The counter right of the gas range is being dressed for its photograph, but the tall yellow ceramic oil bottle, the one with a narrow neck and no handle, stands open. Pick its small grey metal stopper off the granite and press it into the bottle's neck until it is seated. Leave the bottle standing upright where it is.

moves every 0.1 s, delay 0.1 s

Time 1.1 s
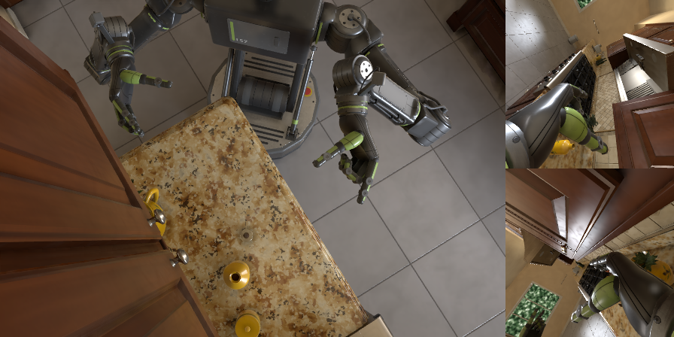C582 R445741318584486447446499416096t515488623i521606624m504606625r487607622l472604602e392819372 L543727278441491420424471559070t515511623i516396624m506456575r490460568l478461561e604775317

L494516498503501496500t500485501i500515501e509499506
L490526496504503493500t500487500i500513500e512500509
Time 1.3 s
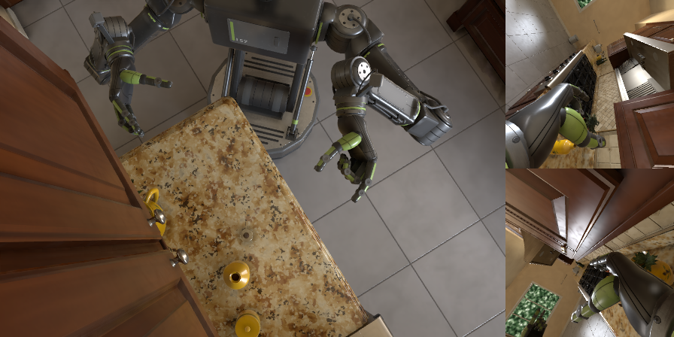C582 R445741318584486447446499416096t515488623i521606624m504606625r487607622l472604602e392819372 L542730277441493420424472558054t515500624i516406625m506456575r490460566l478461560e605775318

L485537494507504489500t500493501i500508501m500500499r500500499l501500499e508502506
L483545491510505486500t501479498i501521498m500500497r500500497l501500497e502507501
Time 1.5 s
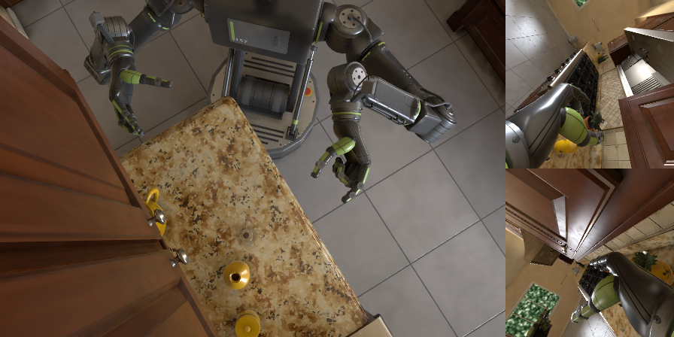C582 R445741318584486447446499416096t515488623i521606624m504606625r487607622l472604602e392819372 L539737276439500421424474559042t515492624i516415625m506456575r490460566l478461560e608775320

L480550490512506484500t500493500i500507500m500500499r500500499l500500499e497509497
R500499501 L479552489513507482500t501482497i501516497m500500498r500500498l500500498
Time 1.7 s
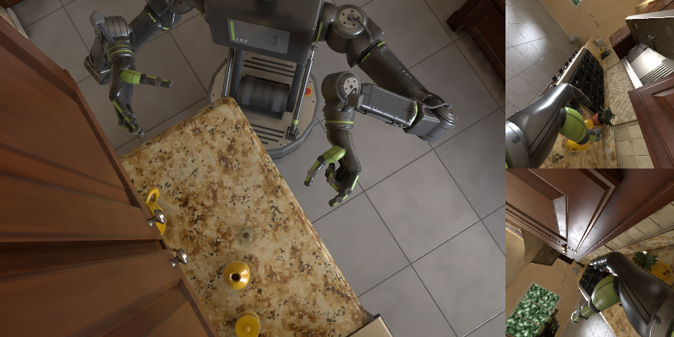C582 R445741318584486447446499416096t515488623i521606624m504606625r487607622l472604602e392819372 L535748274437513424423478560027t516483624i516426625m506456573r490460564l479461558e608776320

L479551490513507480500t499509500i499490500m500500502r500500502l500500502
L478551490514507479500
